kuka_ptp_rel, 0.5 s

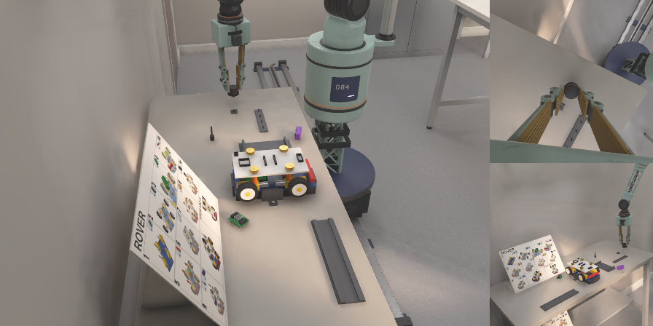R joints 59 29 128 -1 23 104, 320 -498 78, -1 0 -100, -31 95 0, 37. Torso joints 104. Base. Camera 1847 -574 798, -81 6 -58, 9 100 -3

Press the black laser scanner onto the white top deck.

PTP_REL {A1 -9.17, A2 1.78, A3 -9.63, A4 -0.43, A5 8.06, A6 -0.79}
GRIP(25.8)
